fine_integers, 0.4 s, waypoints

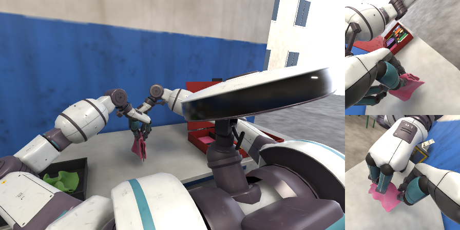R 806 50 1004, 5 2 -100, 1 100 2, 0, tips 24 41 154, 32 62 155, 6 61 154. L 724 51 1003, 17 -1 -98, 0 100 -1, 7, tips 20 -41 154, 29 -68 155, 5 -69 156. Base. Camera -70 241 1361, 87 -40 -28, -41 -91 2
80589,5013,100426,85,30917,244,6,2406,4071,15372,3151,6182,15475,607,6053,15420,72361,5126,100317,44,29669,-218,712,1991,-4099,15368,2941,-6806,15513,539,-6897,15561,0,0,0

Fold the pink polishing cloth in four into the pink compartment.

80649,5040,103103,-39,30732,141,0,2436,7038,14292,2805,4323,14669,673,5259,14982,72176,5083,103088,65,29511,-202,59,2226,-5831,14866,2950,-5779,15150,643,-6256,15287,-6,-22,0
